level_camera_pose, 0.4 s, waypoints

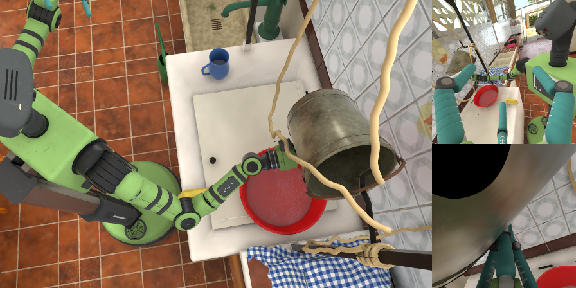R 338 890 269, 97 -18 17, 17 -2 -98, 2. L -352 599 558, 41 7 -91, -88 -22 -42, 102. Camera 1379, 0 95 30, 100 0 0
R585722317597482517517498402002 L412650389541507409412478458102

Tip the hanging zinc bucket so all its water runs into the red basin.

R586729298598485514509468406000 L411650390541507409412478458102
